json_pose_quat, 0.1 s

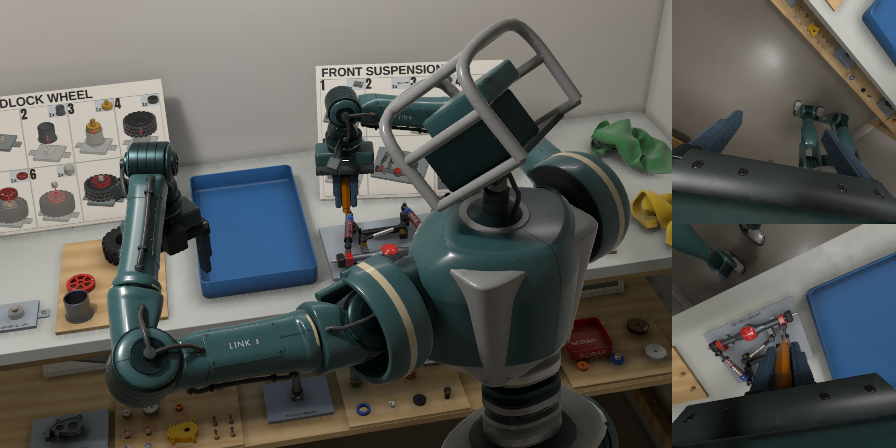R 506 -97 162, 0 0 -100, 60 80 0, 20. L 339 372 308, 0 0 -100, 0 -100 0, 110. Base. Camera -733 849 1213, 65 -49 -58, -61 -79 -3
{"right": {"position": [0.506, -0.097, 0.162], "rotation": [0.001, 0.317, 0.948, -0.001], "gripper": 0.020}, "left": {"position": [0.339, 0.372, 0.308], "rotation": [0.001, 1.000, 0.001, 0.000], "gripper": 0.110}, "base": [0.000, 0.000, 0.000]}

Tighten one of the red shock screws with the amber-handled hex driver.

{"right": {"rotation": [0.001, 0.087, 0.996, -0.001], "gripper": 0.015}}
